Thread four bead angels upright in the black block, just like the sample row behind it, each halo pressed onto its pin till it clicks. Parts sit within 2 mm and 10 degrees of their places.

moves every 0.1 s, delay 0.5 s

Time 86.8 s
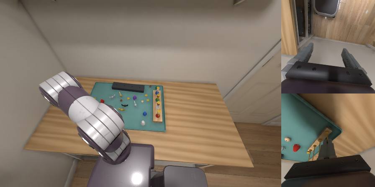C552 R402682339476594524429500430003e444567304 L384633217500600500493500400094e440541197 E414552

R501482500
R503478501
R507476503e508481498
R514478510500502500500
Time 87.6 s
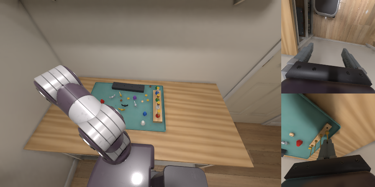C552 R404671340476594524429500430003e448559302 L384633217500600500493500400094e440541197 E414552

R537499529501510500500
R537500529501511500500
R537499529501511499500
R538499528500512499500
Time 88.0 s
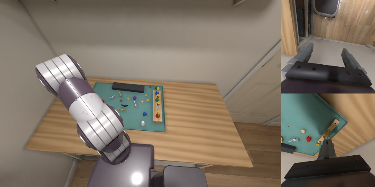C552 R415666349478594526423499436003e452553306 L384633217500600500493500400094e440541197 E414552

R539499528500513500500
R539498528501513500500
R538497527501513499500
R537497526501514499500
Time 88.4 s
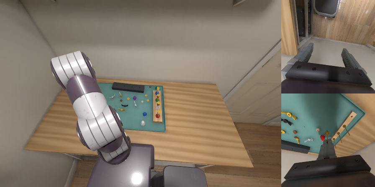C552 R429666361482594529414499449003e458554311 L384633217500600500493500400094e440541197 E414552

R538498526500514499500
R538499527500513499500
R538500526501513499500
R539500526501513499500
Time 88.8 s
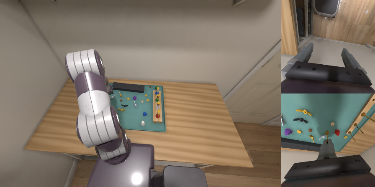C552 R445665374487594532406499466003e464555316 L384633217500600500493500400094e440541197 E414552

R538500526501512499500
R537500526501511499500
R537499526500511499500
R536498526501510500500
